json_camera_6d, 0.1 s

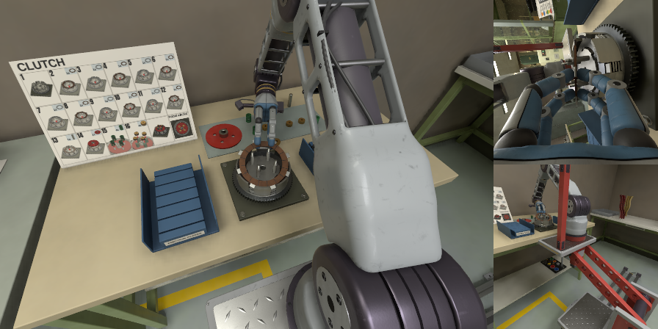R 48 -60 590, -6 93 -37, 2 37 93, 2, tips 19 -9 145, 18 9 146, -18 9 146, -18 -8 146. Base. Head -19 49. Camera 1373, 0 -65 -76
{"arm": {"position": [0.048, -0.060, 0.590], "rotation": [-0.998, -0.047, 0.043, 0.022, 0.369, 0.929], "gripper": 0.002, "thumb": [0.019, -0.009, 0.145], "index": [0.018, 0.009, 0.146], "middle": [-0.018, 0.009, 0.146], "ring": [-0.018, -0.008, 0.146]}, "base": [0.000, 0.000, 0.000], "head": [-0.331, 0.857]}

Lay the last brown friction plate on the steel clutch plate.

{"arm": {"position": [0.048, -0.062, 0.591], "rotation": [-0.998, -0.048, 0.042, 0.022, 0.361, 0.932], "gripper": 0.001, "thumb": [0.019, -0.008, 0.145], "index": [0.018, 0.009, 0.145], "middle": [-0.018, 0.008, 0.146], "ring": [-0.018, -0.007, 0.146]}, "base": [0.000, 0.000, 0.000], "head": [-0.331, 0.857]}
